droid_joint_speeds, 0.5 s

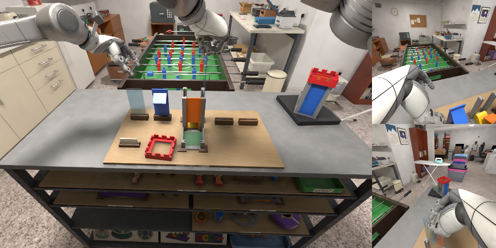R joints 114 36 -79 73 -111 110 -33, 711 -58 317, 55 9 -83, 10 -99 -4, 0, tips 18 44 134, 25 60 133, 6 58 131, -11 43 72. L joints 93 68 -86 76 -62 41 -150, 753 186 243, 1 -56 -83, -100 3 -3, 40, tips 12 -12 134, 16 -90 135, 7 -47 80, -11 -44 71. Torso joints 655. Camera 143 2 485, 78 0 -63, 0 -100 0

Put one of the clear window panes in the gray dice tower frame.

[0.03, 0.00, -0.08, 0.01, 0.05, -0.05, 0.03, 1.00, 0.000, 0.000, 0.000, 0.000, 0.000, 0.000, 0.000, 0.000, 0.000, 0.000, 0.000, 0.000, 0.00, 0.00, 0.00, 0.00, 0.00, 0.00, 0.00, 0.61, 0.000, 0.000, 0.000, 0.000, 0.000, 0.000, 0.000, 0.000, 0.000, 0.000, 0.000, 0.000, -0.001]
